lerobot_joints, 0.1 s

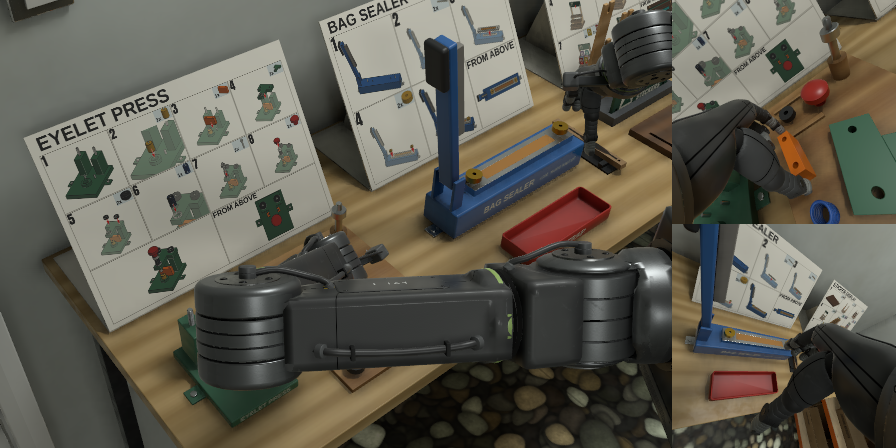R joints 118 6 -100 102 79 -81 98, 466 89 279, 0 0 -100, 100 0 0, 81, tips 13 -10 103, 18 89 104, 3 89 105, -11 90 102, -24 88 86. L joints 56 101 -91 124 28 -43 97, 375 461 43, 8 -11 -99, -80 -60 0, 43, tips 13 -1 105, 13 -77 105, 5 -37 62, -9 -34 55, -18 -33 50. Torso joints 703. Base. Camera -425 475 939, 73 -5 -68, -5 -100 1
{"right_j1.pos": 118.2, "right_j2.pos": 6.0, "right_j3.pos": -100.3, "right_j4.pos": 102.1, "right_j5.pos": 78.9, "right_j6.pos": -81.0, "right_j7.pos": 97.8, "right_grip.pos": 100, "right_thumb_x.pos": 12.5, "right_thumb_y.pos": -10.3, "right_thumb_z.pos": 103.3, "right_index_x.pos": 17.8, "right_index_y.pos": 89.0, "right_index_z.pos": 104.3, "right_middle_x.pos": 3.3, "right_middle_y.pos": 89.5, "right_middle_z.pos": 105.3, "right_ring_x.pos": -10.6, "right_ring_y.pos": 89.9, "right_ring_z.pos": 102.2, "right_little_x.pos": -23.7, "right_little_y.pos": 87.8, "right_little_z.pos": 85.8, "left_j1.pos": 55.7, "left_j2.pos": 101.0, "left_j3.pos": -91.1, "left_j4.pos": 123.7, "left_j5.pos": 28.5, "left_j6.pos": -43.1, "left_j7.pos": 96.9, "left_grip.pos": 53, "left_thumb_x.pos": 13.1, "left_thumb_y.pos": -1.5, "left_thumb_z.pos": 104.9, "left_index_x.pos": 12.9, "left_index_y.pos": -76.5, "left_index_z.pos": 105.2, "left_middle_x.pos": 5.4, "left_middle_y.pos": -36.6, "left_middle_z.pos": 62.2, "left_ring_x.pos": -8.5, "left_ring_y.pos": -33.8, "left_ring_z.pos": 55.3, "left_little_x.pos": -18.1, "left_little_y.pos": -33.1, "left_little_z.pos": 49.9, "t1.pos": 702.5, "forward.pos": 0.0, "left.pos": 0.0, "turn_left.pos": 0.0}

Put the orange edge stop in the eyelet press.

{"right_j1.pos": 118.2, "right_j2.pos": 6.0, "right_j3.pos": -100.3, "right_j4.pos": 102.1, "right_j5.pos": 78.9, "right_j6.pos": -81.0, "right_j7.pos": 97.8, "right_grip.pos": 100, "right_thumb_x.pos": 12.5, "right_thumb_y.pos": -10.3, "right_thumb_z.pos": 103.3, "right_index_x.pos": 17.8, "right_index_y.pos": 89.0, "right_index_z.pos": 104.3, "right_middle_x.pos": 3.3, "right_middle_y.pos": 89.5, "right_middle_z.pos": 105.3, "right_ring_x.pos": -10.6, "right_ring_y.pos": 89.9, "right_ring_z.pos": 102.2, "right_little_x.pos": -23.7, "right_little_y.pos": 87.8, "right_little_z.pos": 85.8, "left_j1.pos": 55.7, "left_j2.pos": 101.0, "left_j3.pos": -91.1, "left_j4.pos": 123.7, "left_j5.pos": 28.5, "left_j6.pos": -43.1, "left_j7.pos": 96.9, "left_grip.pos": 46, "left_thumb_x.pos": 13.1, "left_thumb_y.pos": -4.5, "left_thumb_z.pos": 104.9, "left_index_x.pos": 12.9, "left_index_y.pos": -70.5, "left_index_z.pos": 105.3, "left_middle_x.pos": 5.4, "left_middle_y.pos": -36.6, "left_middle_z.pos": 62.3, "left_ring_x.pos": -8.6, "left_ring_y.pos": -33.9, "left_ring_z.pos": 55.7, "left_little_x.pos": -18.0, "left_little_y.pos": -33.1, "left_little_z.pos": 49.9, "t1.pos": 702.5, "forward.pos": 0.1, "left.pos": 0.0, "turn_left.pos": 0.0}
